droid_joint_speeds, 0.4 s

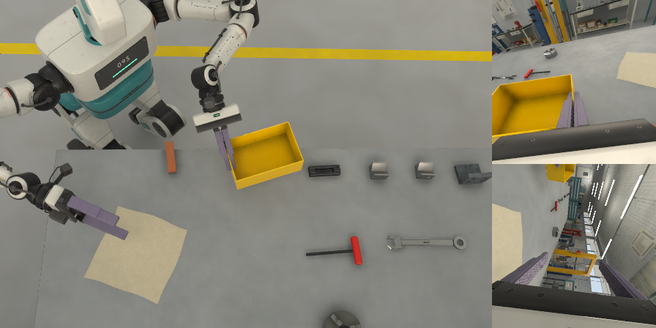R joints 20 112 -13 115 54 1 -32, 562 -364 209, 94 34 0, 0 0 100, 128. L joints 109 25 -87 97 63 -61 49, 620 -16 104, 76 -37 -54, -49 -86 -11, 3. Torso joints 72. Camera 914 -422 1306, -20 34 -92, 73 67 8

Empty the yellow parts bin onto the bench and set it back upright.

[0.00, 0.00, 0.00, 0.00, 0.00, 0.00, 0.00, 0.00, 0.26, -0.13, -0.15, -0.15, -0.07, -0.14, -0.48, 1.00, 0.000]
